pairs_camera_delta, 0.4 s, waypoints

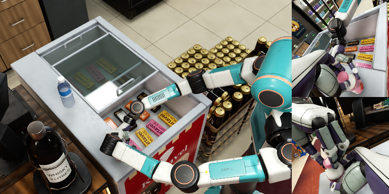R -125 253 1490, 10 99 -8, -99 10 -7, 35, tips 17 18 122, 21 69 122, 4 68 122, -12 62 119, -28 65 108. L -119 220 1445, 1 61 79, 1 79 -61, 24, tips 20 -27 122, 24 -65 123, 5 -66 122, -8 -28 64, -17 -31 56. Camera 1683, -1 -61 -79

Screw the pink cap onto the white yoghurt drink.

R: position x=-2 y=-2 z=-3 rotation rx=+0.0 ry=+0.0 rz=-0.5 grip=-14 thumb thumb_x=-2 thumb_y=+24 thumb_z=-6 index index_x=-1 index_y=-14 index_z=-3 middle middle_x=+0 middle_y=-5 middle_z=-1 ring ring_x=+0 ring_y=-1 ring_z=-1 little little_x=+0 little_y=+0 little_z=+0 | L: position x=-2 y=-4 z=-2 rotation rx=+0.0 ry=-0.2 rz=-1.1 grip=-15 thumb thumb_x=-7 thumb_y=-30 thumb_z=-14 index index_x=-3 index_y=+16 index_z=-5 middle middle_x=+0 middle_y=+16 middle_z=-7 ring ring_x=+0 ring_y=+0 ring_z=-1 little little_x=+1 little_y=+1 little_z=+1
